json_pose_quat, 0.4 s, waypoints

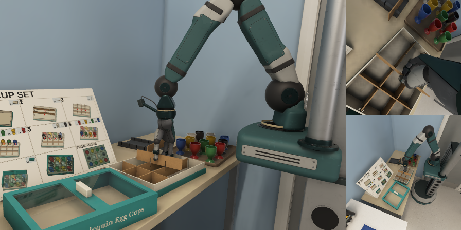R 399 194 64, 3 58 -82, -13 -81 -58, 0, tips 18 52 119, 22 62 105, 5 65 109. Base. Camera -95 908 354, 52 -84 -16, -84 -53 6
{"arm": {"position": [0.399, 0.194, 0.064], "rotation": [0.303, -0.951, 0.065, 0.003], "gripper": 0.000, "thumb": [0.018, 0.052, 0.119], "index": [0.022, 0.062, 0.105], "middle": [0.005, 0.065, 0.109]}, "base": [0.000, 0.000, 0.000]}

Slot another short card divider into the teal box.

{"arm": {"position": [0.405, 0.193, 0.060], "rotation": [0.302, -0.951, 0.066, 0.003], "thumb": [0.019, 0.063, 0.114], "index": [0.022, 0.061, 0.105], "middle": [0.005, 0.064, 0.110]}, "base": [0.000, 0.000, -0.001]}
